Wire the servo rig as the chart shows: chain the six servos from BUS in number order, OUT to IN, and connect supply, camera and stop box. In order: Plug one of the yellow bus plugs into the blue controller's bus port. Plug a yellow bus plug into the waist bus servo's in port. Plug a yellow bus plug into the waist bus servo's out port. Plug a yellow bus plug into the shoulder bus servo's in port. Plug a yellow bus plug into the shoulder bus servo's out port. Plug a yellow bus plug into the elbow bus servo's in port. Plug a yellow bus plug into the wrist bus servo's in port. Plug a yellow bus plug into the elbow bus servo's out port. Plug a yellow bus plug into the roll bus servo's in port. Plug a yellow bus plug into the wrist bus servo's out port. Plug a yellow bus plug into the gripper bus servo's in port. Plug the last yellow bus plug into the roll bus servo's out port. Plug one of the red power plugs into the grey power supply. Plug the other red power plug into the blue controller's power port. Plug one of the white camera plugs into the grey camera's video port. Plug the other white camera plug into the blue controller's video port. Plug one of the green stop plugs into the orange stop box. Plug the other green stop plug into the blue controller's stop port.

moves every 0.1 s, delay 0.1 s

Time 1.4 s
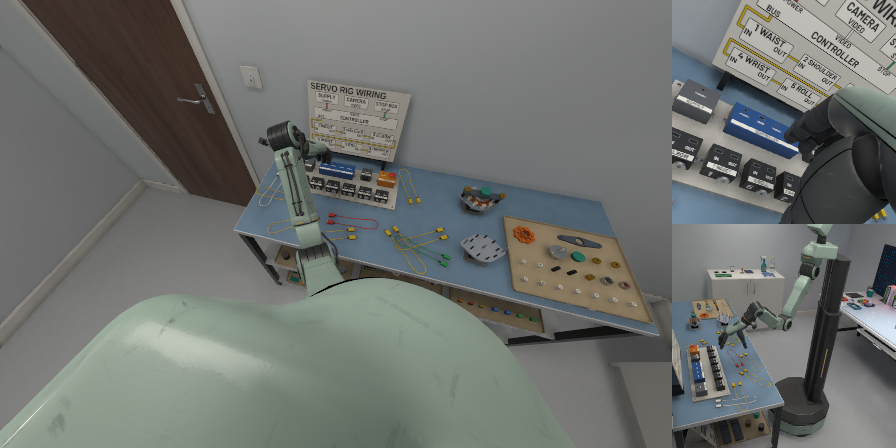C559 R475655403500600500549500587115t519487648i527625649m505626650r484626645e486643305 E529559

hold
B499500503
B497500510
B493500520
B490500529
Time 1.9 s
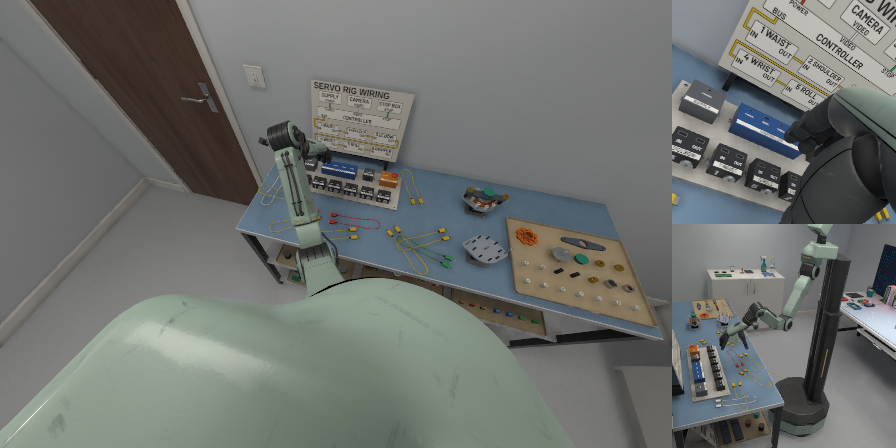C559 R475655403500600500549500587115t519487648i527625649m505626650r484626645e486643305 E529559

R498499498 B487500538
R498499499 B484499546
B482499553
B481499557
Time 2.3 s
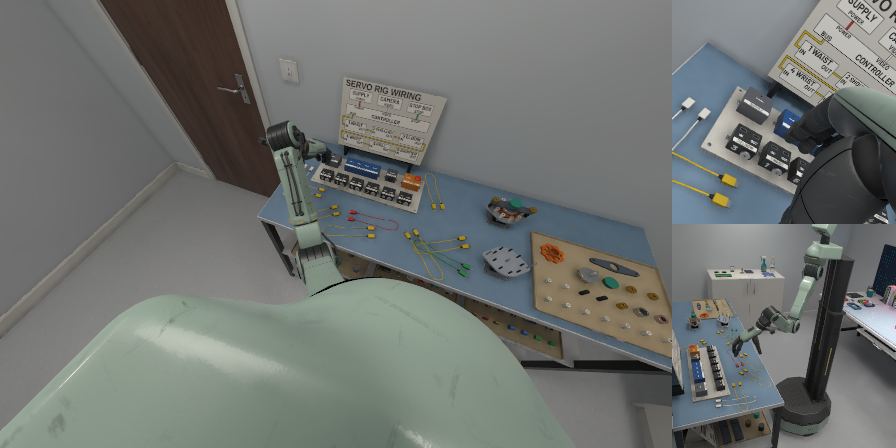C559 R475655403500600500549500587115t519487648i527625649m505626650r484626645e488643306 E529559

R499500499 B479499560
B478499563
B478499564
B479499563
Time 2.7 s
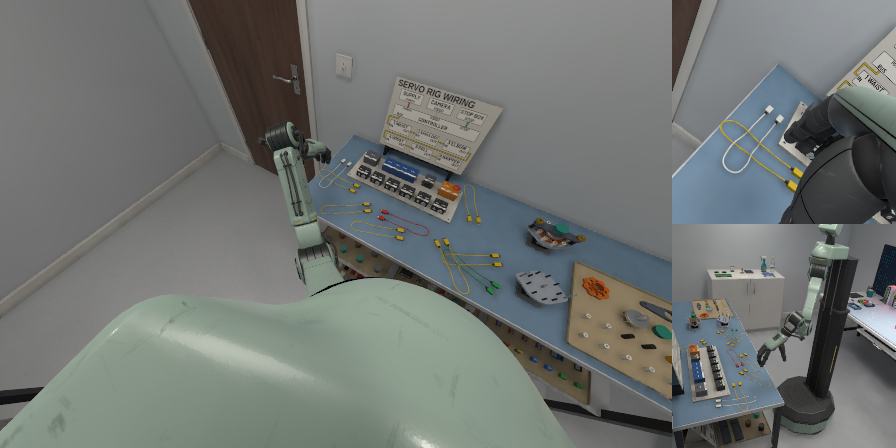C559 R475655403500600500549500587115t519487648i527625649m505626650r484626645e488643306 E529559

B480499559
B481499555
B483499550
B485499543
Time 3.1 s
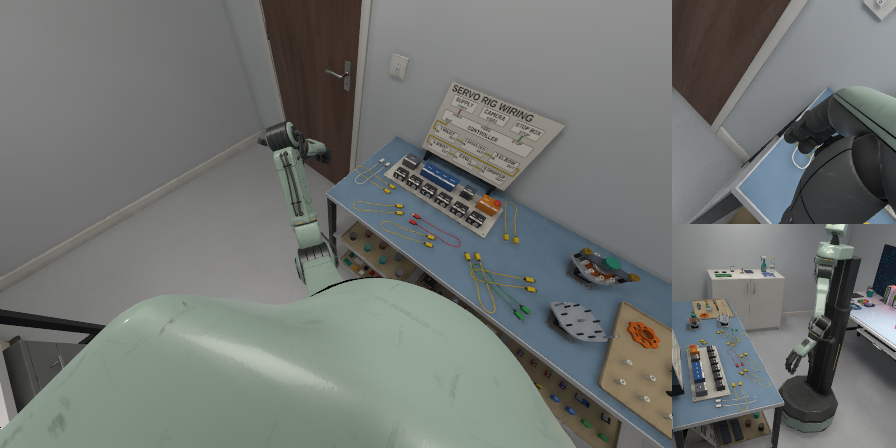C559 R475655403500600500549500587115t519487648i527625649m505626650r484626645e488643306 E529559

R501500500 B488499534
R502500501 B491499526
B494500516
R503500501 B498500507
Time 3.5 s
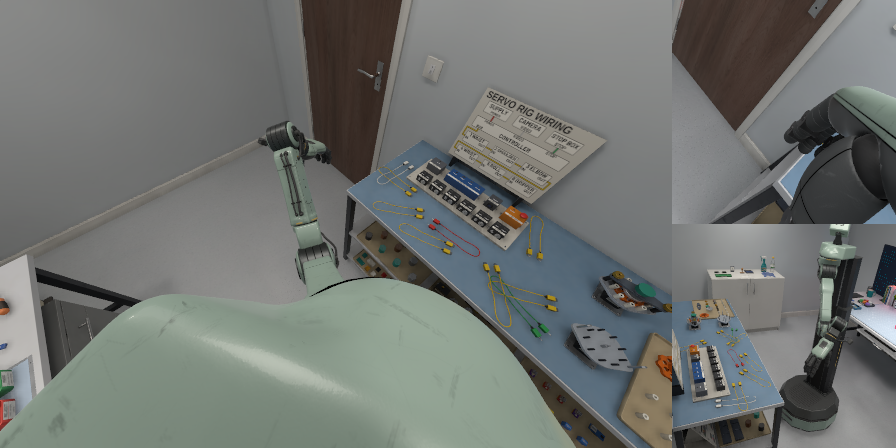C559 R475654403500600500549500587115t519487648i527625649m505626650r484626645e487643306 E529559

R502500500 B506500501
B517500500
B530500500
B541500500
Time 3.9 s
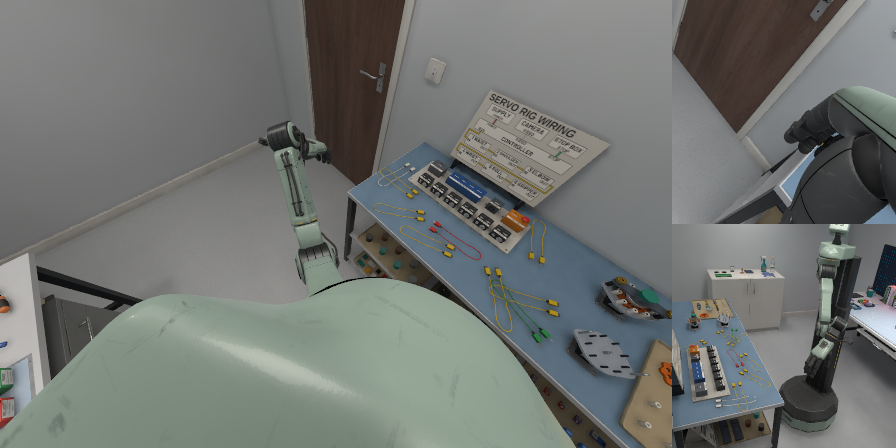C559 R475654404500600500549500587115t519487648i527625649m505626650r484626645e486643305 E529559

B548500500
B552500500
B552500500
B547500500
